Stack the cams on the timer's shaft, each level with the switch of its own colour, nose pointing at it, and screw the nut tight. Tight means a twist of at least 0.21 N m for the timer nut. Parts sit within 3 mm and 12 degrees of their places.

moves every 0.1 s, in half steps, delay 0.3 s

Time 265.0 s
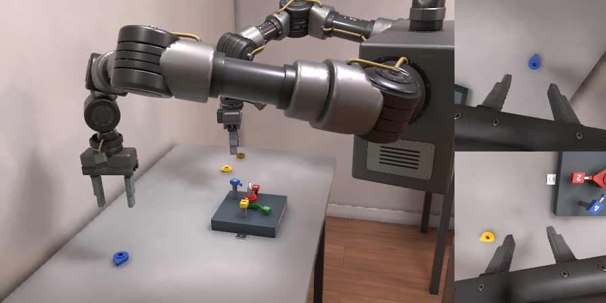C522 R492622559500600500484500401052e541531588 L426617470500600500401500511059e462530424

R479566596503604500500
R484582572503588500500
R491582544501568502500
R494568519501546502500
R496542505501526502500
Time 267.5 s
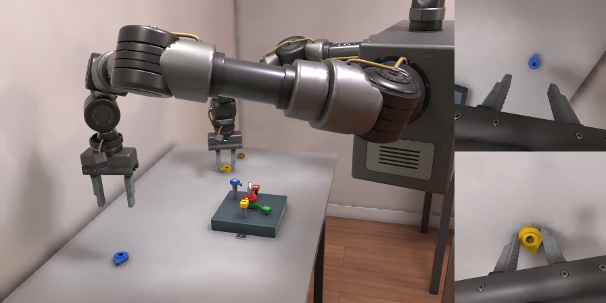C522 R484654592500600500400500493035e540561590 L426617470500600499401500511059e462530424

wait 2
R500474497500492500500
R502444493500480500500
R505410474500450500500
R513396448500420500500e511404514
R518404421500398500500
R522424403500388500500
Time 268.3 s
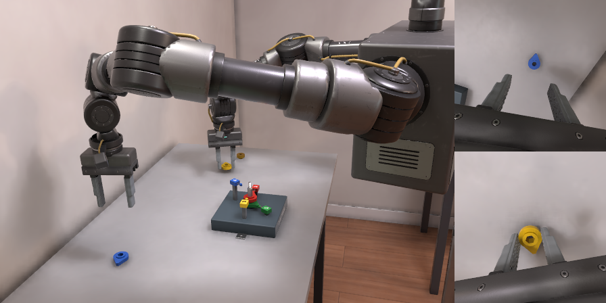C522 R484650592500600500401500488034e541558592 L426618470500600499401500511059e462530424

R525446394499384498500
R524460395499384498500
R524470395499384498500
R524476392500382500500
R524482389500382500500
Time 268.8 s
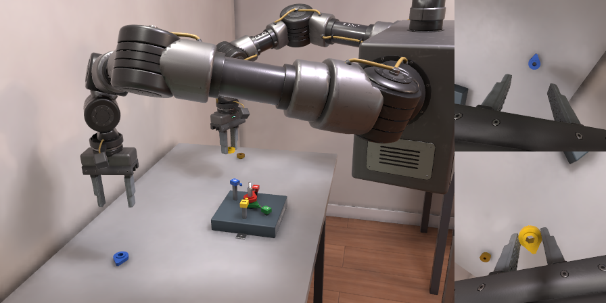C522 R488629573499600500442500418034e543537592 L426617470500600499401500511059e462530424

R525486386499382498500e478460437
R527490382499384498500
R527494380500388500500
R527496382500398500500
R526498391500412500500
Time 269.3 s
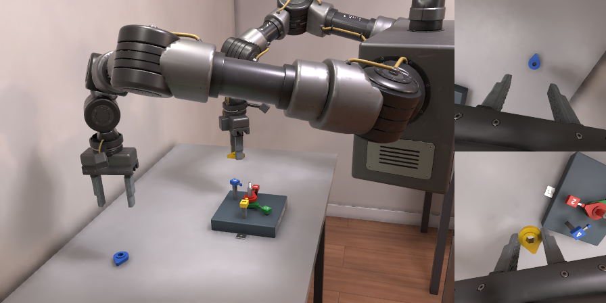C522 R494623546500600500539500408034e538527580 L426617470500600499401500511059e462530424

R521498412499438498500
R514500439499464498500
R506500468500484500500
hold
R502500499
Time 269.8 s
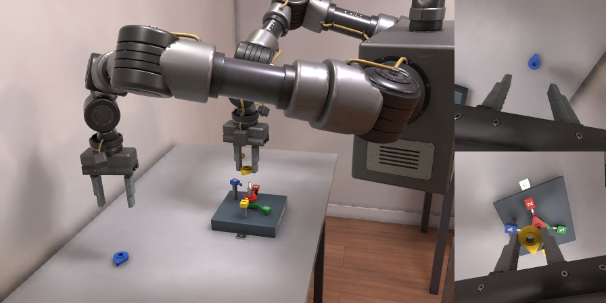C522 R501622517500600501594500466034e533521560 L426617470500600499401500511059e462530424

hold
hold
R500516500
R500532500
R501540502
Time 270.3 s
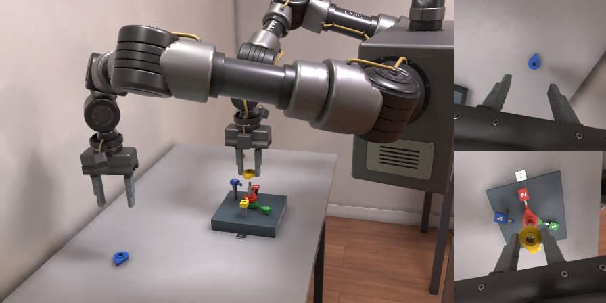C522 R502623515500600501596500471034e532521559 L426617470500600499401500511059e462530424

R500538503
R500530500498500501500
R500526500
R500526500
R500530500
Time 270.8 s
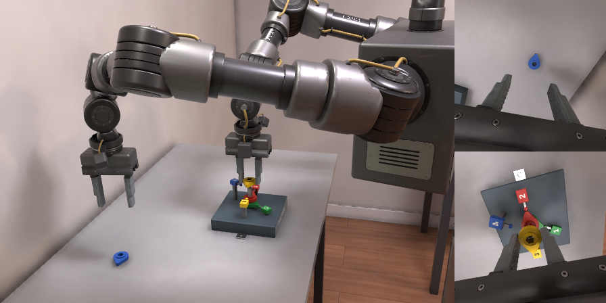C522 R502630515500600501596500471034e530528558 L426617470500600499401500511059e462530424

R500526500
R501520502
R500510500
R500504500
hold
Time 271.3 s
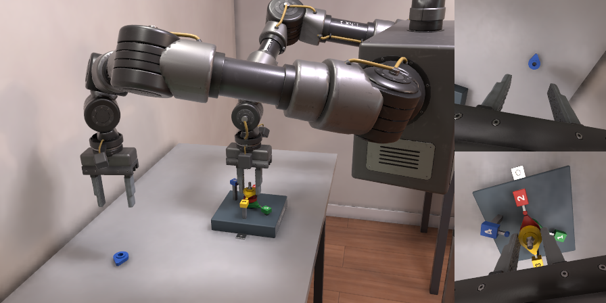C522 R502636515500600500596500470034e529532558 L426617470500600499401500511059e462530424

hold
R500504500500500500510
R500504500500500500509
hold
hold
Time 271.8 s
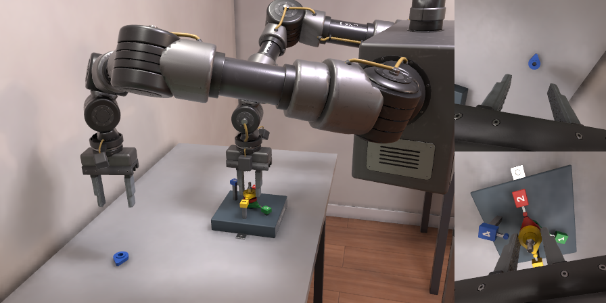C522 R502637515500600500596500470034e529533558 L426617470500600499401500511059e462530424

R502494499 L500502500
R502474499 L497518502
R501450504e511456504 L492542506500498500500
R501426522 L486572508
R502416546499500498503 L484592509501496502500
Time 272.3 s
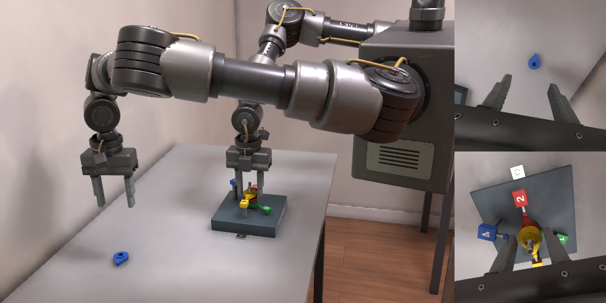C522 R502637515500600500596500470043e529533558 L426618470500600499401500511059e462530424

R504436582499502498500 L489596506501496502500
R507464612500502500505 L495586504501496502500
R509486628502504499500 L497566502
R508492631 L500548503500498500500
R510494630500504500500 L498524501
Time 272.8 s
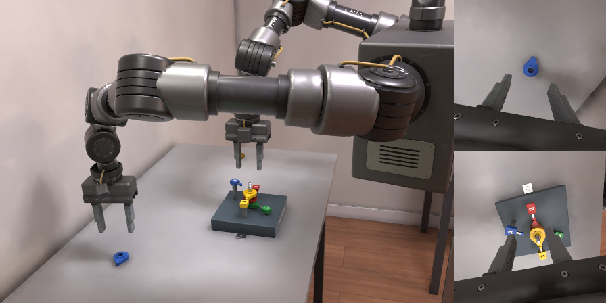C522 R502621526500600500595500470048e535520566 L423637471500600500400500509059e460542429

R510492630500504500504
R510492630e552488566
R508492627500504500500e550494560
R506492615e546510561
R507494602e540514553
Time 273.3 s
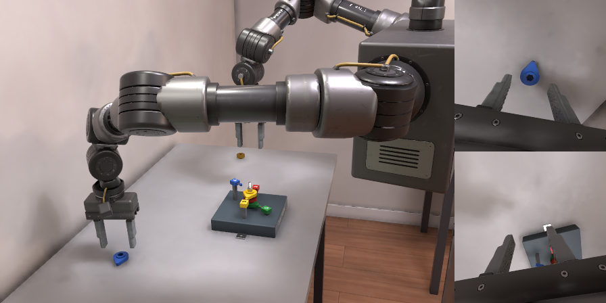C522 R504619558500600500594500467052e546517588 L423646472500600500400500507059e460549431

R504496579e528512537
R504496555e519512526
R500498527 L502500499
hold
R501500502502502499500
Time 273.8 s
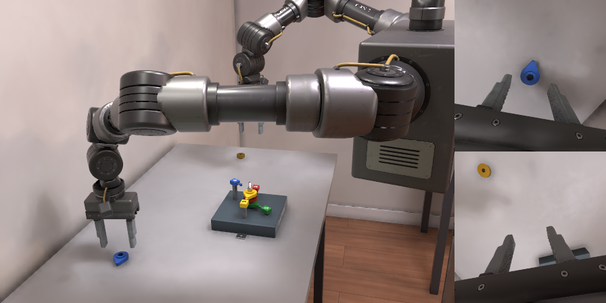C522 R505618584500600499594500466052e557518602 L423645472500600500400500507059e460549431

hold
hold
R500500500 L500518500500500500493
L500536500500498500487
L500546500
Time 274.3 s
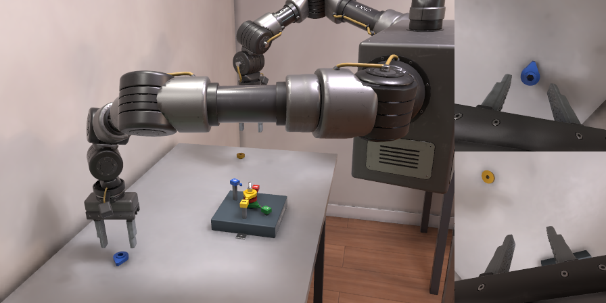C522 R506617586500600500594500465052e558519604 L423646472500600500400500507059e460549430

L500540500
L500526500
Le501500504
hold
L500498500500500500460
